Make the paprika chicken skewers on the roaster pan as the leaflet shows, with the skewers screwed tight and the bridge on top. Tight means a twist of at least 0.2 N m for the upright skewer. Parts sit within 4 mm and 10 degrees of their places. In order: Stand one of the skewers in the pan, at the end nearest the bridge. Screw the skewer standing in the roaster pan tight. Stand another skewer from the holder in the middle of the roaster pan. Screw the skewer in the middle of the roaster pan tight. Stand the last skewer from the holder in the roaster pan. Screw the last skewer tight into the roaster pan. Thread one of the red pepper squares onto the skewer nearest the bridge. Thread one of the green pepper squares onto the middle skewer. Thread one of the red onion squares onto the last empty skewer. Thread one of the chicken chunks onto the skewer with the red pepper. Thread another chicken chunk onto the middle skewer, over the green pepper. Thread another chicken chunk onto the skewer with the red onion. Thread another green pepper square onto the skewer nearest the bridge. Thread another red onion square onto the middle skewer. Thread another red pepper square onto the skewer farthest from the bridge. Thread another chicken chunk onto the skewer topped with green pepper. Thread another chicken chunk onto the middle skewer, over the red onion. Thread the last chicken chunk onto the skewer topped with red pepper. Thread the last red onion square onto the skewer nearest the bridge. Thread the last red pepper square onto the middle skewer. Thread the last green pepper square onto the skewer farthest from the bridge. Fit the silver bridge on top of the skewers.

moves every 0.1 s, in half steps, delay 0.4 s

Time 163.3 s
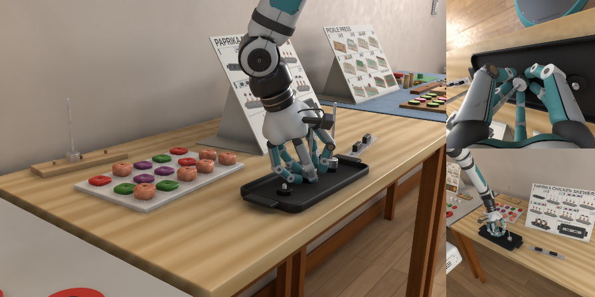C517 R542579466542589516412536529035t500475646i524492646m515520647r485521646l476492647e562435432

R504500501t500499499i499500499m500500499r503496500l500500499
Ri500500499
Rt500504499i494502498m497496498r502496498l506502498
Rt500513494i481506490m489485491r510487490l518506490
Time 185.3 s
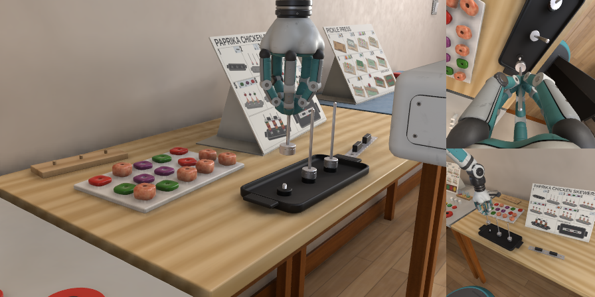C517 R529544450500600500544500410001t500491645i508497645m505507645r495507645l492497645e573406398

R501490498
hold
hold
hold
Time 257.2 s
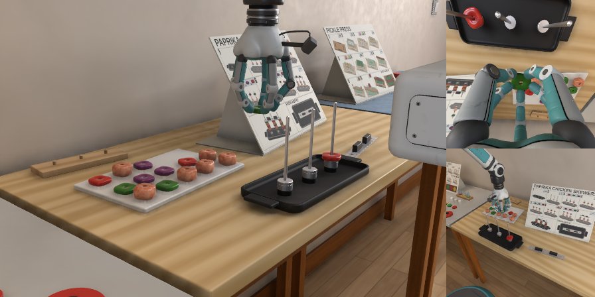C517 R521547474499600501400499499033t500475646i522493646m515520647r486520646l478493646e564414414

R532486488
R515494495
hold
R502498501t500506497m495494496l506503497
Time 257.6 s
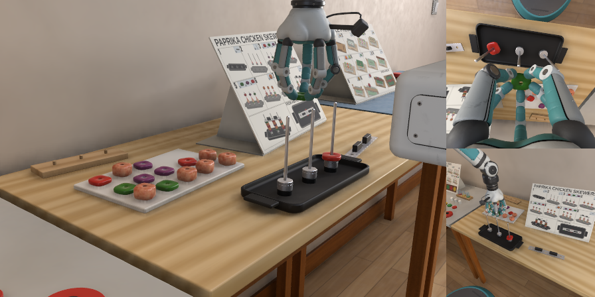C517 R541539467499600500400499495033t500475646i522493646m515520647r486520646l478492646e577406402

hold
hold
hold
hold
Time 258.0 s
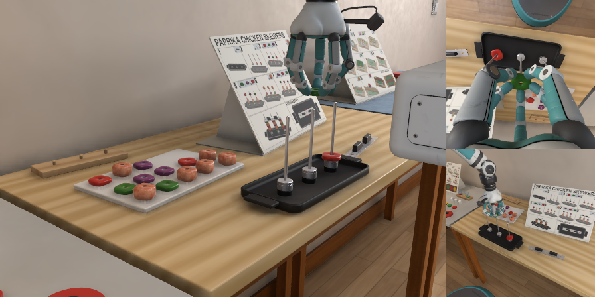C517 R543538466500600500400500495033t500475646i522493646m515520647r486520646l478492646e578405401

R503514499
R503528499
R500530500
R500526500
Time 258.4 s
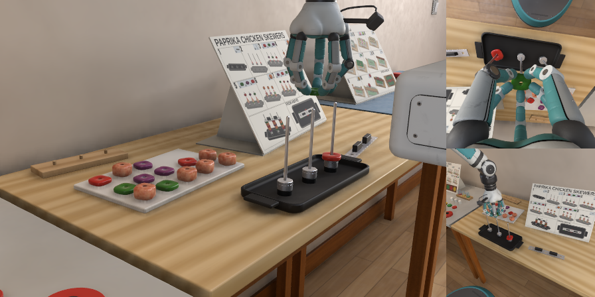C517 R543538466500600500400500495033t500476646i522493646m514520646r485520646l478493646e578405401

R503524499
R503532499
R503552499
R502574501
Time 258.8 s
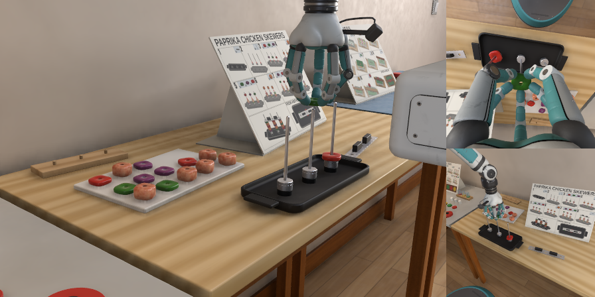C517 R543543466500600500400500495033t500476646i522493646m514520646r485520646l478493646e576407404

R502586501
R500584500
R501562498
R503538497t500504498i496502498m497495497r503494497l505502498
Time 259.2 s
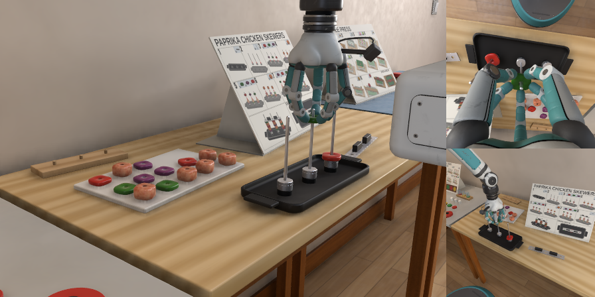C517 R543553466500600500400500495033t500476646i522493646m514520646r485520646l478493646e573409409

R503516497t500501499i499501499m499498499r501498499l502501499
Rt500499500i501500500m500501500r500501500l499500500
hold
Rt500499500i501500500m500501500r500501500l499500500
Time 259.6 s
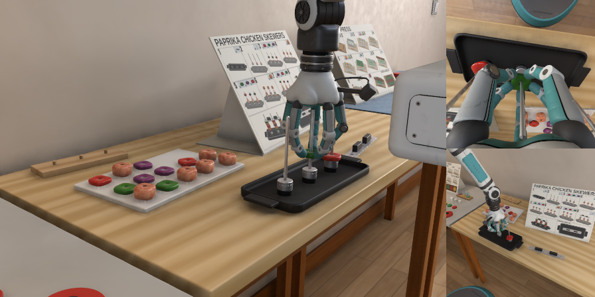C517 R543569466500600499400500495033t500476646i522493646m514520646r485520646l478493646e567417421

Rt500499500i501500500m501501500r499500500
Rt500497500i503499500m502502500r498502500l497499500
Rt500495500i506498500m503503500r497503500l495498500
Rm503503500l495498500
Rl496499500
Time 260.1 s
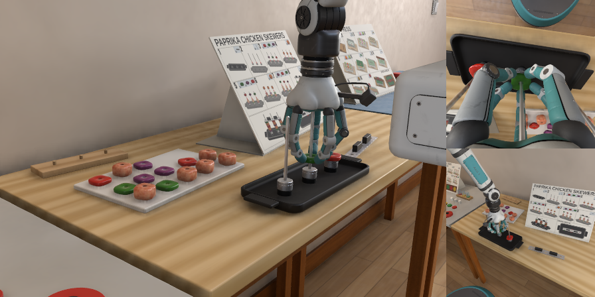C517 R543570466500600500400500495036t500474646i524492647m515522646r485522647l476492646e566418423

Rr499501500
hold
Rr500501500
hold
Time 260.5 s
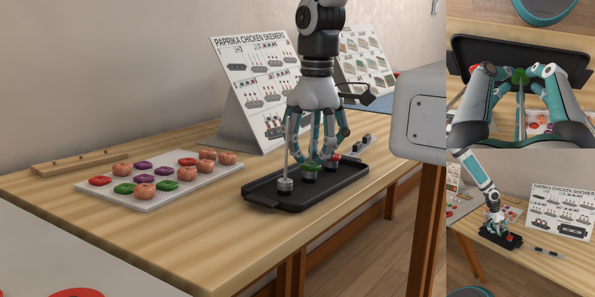C517 R543570466500600500400500495044t500470646i528491646m517524646r482524647l473491646e566418423

hold
R503482499
R503462499
R503434499
R500410500
R500396500
R496398500i499500500m500499500r500499500l501500500
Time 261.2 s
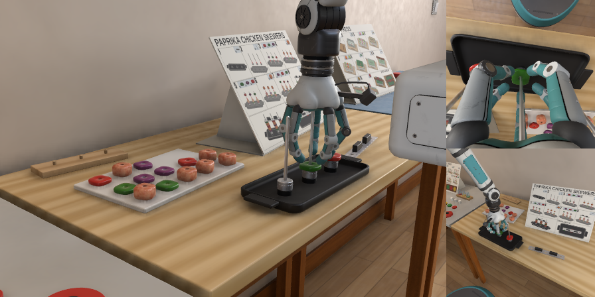C517 R543569466500600500400500495046t500469646i530491647m518525646r482525647l470491646e567418422

R464430510t500502499i495501498m497496498r503496498l504501498
R428468522t500500501i499500500m499500500r500499500l501500500
R405502526500502500500t500502500i497501499m498498499r502497499l503501499
R400518527500506500500t500504499i494502498m497495498r504495498l506502498
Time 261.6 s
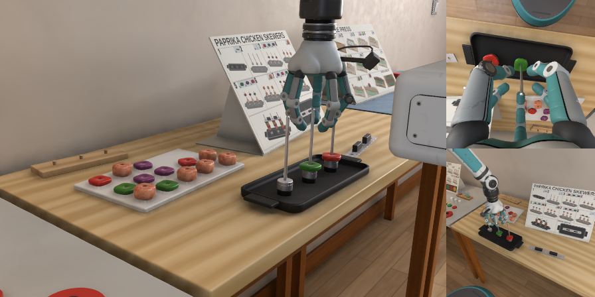C517 R543552466500600500400500495046t500469646i530491647m518525646r482525647l470491646e573409410

R399528524499510502500t500499500i501500501m501501501r499501501l499499501
R401532521499514502500t500498500i503499501l497499501
R404536517499520502500
R405538516501524503500
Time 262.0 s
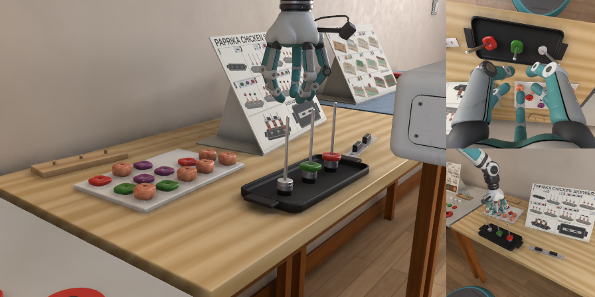C517 R527543470500600500400500496042t500470646i527491646m517523646r483523646l473491646e567411410

R405540516501522503500
R405540516501518503500
R404540517501514503500
R404540517502510501500
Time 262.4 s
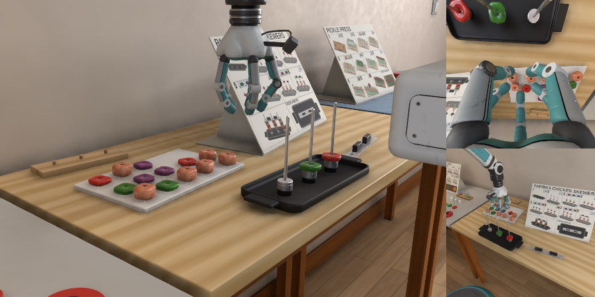C517 R508550475501600499400501506044t500469646i528491646m517524646r483524647l472491646e557419417

R404538517
R406536516499502502500
R417532516
R431526513
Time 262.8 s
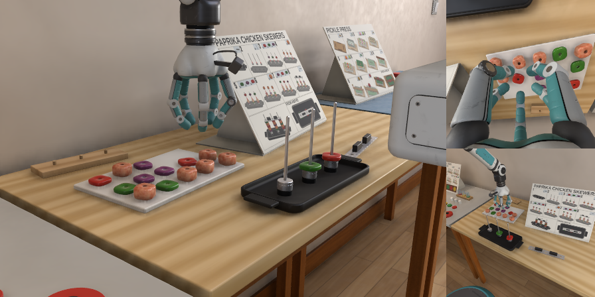C517 R487559478500600500402500520045t500469646i529491646m518524647r482524647l471491646e544431423

R453518510
R472510507
R489502502
hold
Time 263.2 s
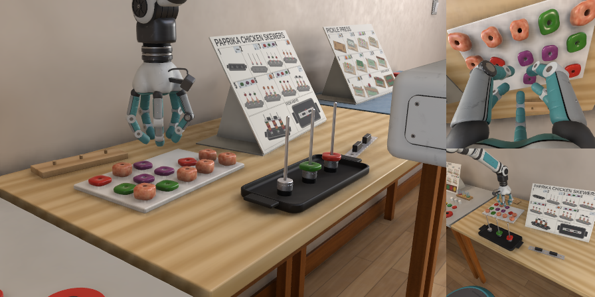C517 R467567482501600499403501522045t500469646i529491646m518524647r482524647l471491646e532448427

hold
hold
hold
hold
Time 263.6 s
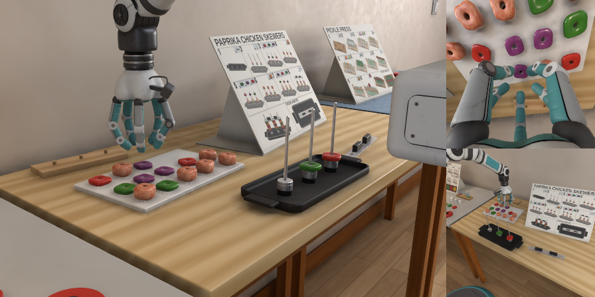C517 R459570483500600500403500522045t500469646i529491646m518524647r482524647l471491646e528456428

hold
R504498501
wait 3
R502508501
R503520499
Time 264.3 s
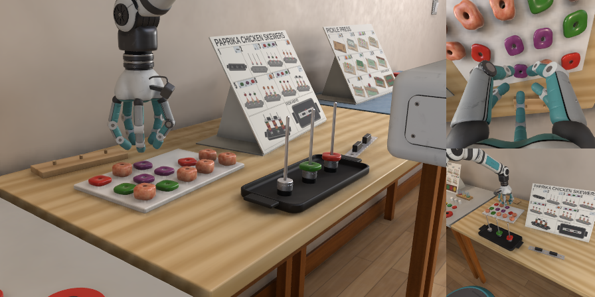C517 R459570483500600500403500522045t500469646i529491646m518524647r482524647l471491646e528455428

R504534500
R503542499
R502538501
R502524501
R504510500
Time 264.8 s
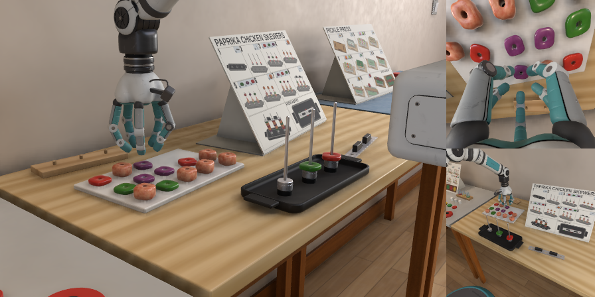C517 R459572484500600500403500522045t500469646i529491646m518524647r482524647l471491646e527457428

hold
R503498499
Rt500501501i499500500m499499500r502498500l501500500
Rt500504501i496501500m497496500r504496500l504501500
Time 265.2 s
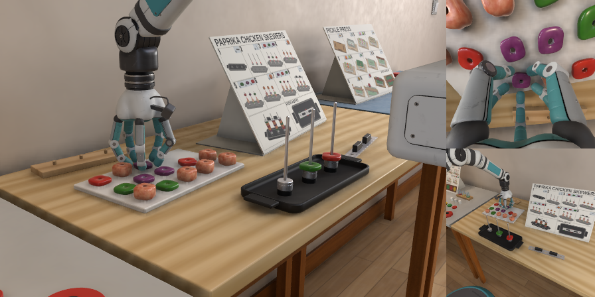C517 R459580484500600500403500522045t500469646i529491646m518524647r482524647l471491646e526462429

Rr504496500
Rt500506500i496502500m497496500r503495500l504501500
Rt500506500i495502500m497496500r503495500l504502500
Rt500506500m497496500r503495500l504502500
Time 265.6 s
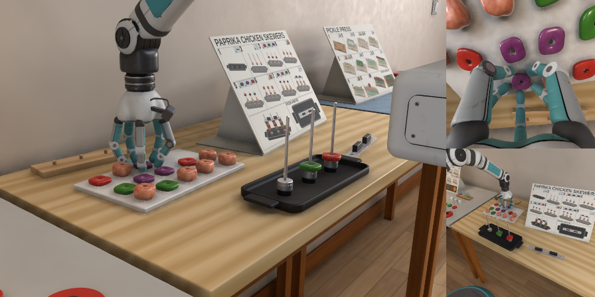C517 R459580484500600500403500522044t500470647i529491646m517524647r483524647l471491646e526462429

Rt500501499i495501500m500499499r501499499l504502500
Ri500500499m500500499l505501500
Rl505501500
Rt500505498i495502498m497495498r504495498l502500499
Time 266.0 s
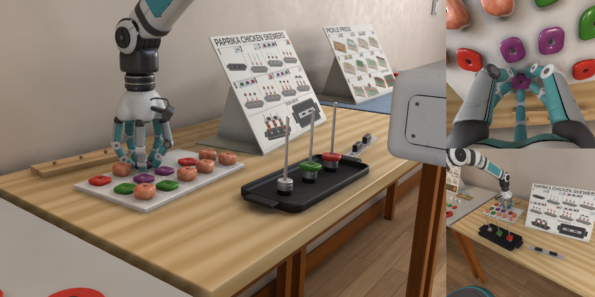C517 R459580484500600500403500522034t500475648i524492647m515520647r486520648l476492646e526462429

Rt500509497i490503496m494491496r506491496l506502496
Ri489503496
Rt500507498i491503497m495493497
Rm495493497r506492496l506502497
R504492501
R504484501t500507497i492504496
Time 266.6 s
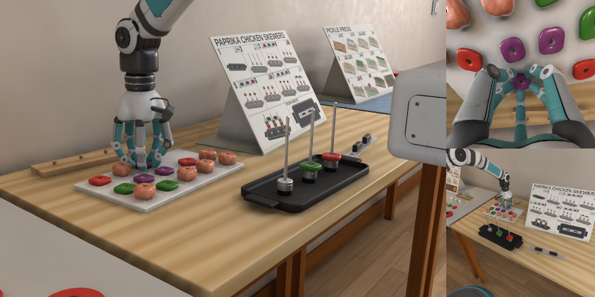C517 R459580484500600500403500522032t500476647i523492647m514520647r486519647l479493646e526462429

R502468501
R503456499
R503454499
R503464499
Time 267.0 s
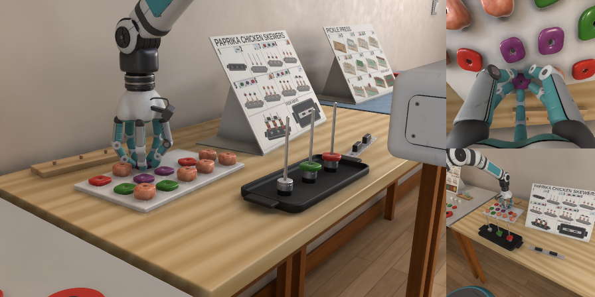C517 R459580484500600500403500522031t500476647i522492647m514519647r486519647l479494646e526462429

R502478501
hold
hold
hold
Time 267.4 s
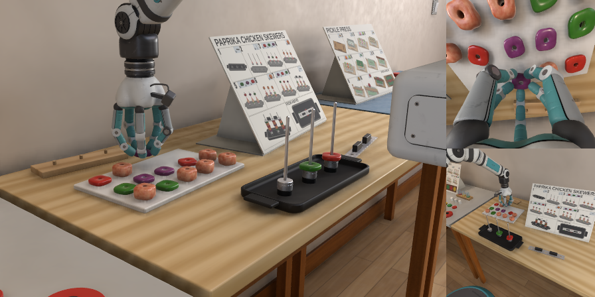C517 R459572484500600500403500522031t500476647i522493647m514519647r486519647l479494646e527457428

R515492493
R533484485
R557472474500504500500
R577464465500506500500m495492496r507492496
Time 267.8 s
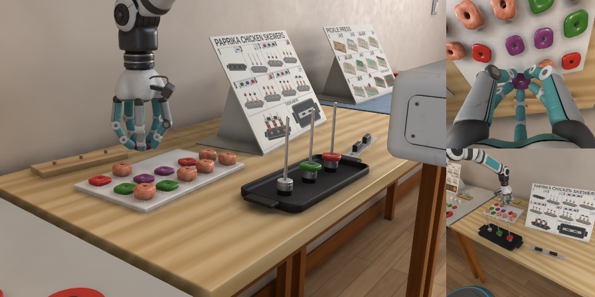C517 R459570484500600500403500522031t500476647i522493647m514519647r486519647l479494646e528455428

R588458458500506500500
R593458458500506500500
R593458458500508500500
R591458457498508499500
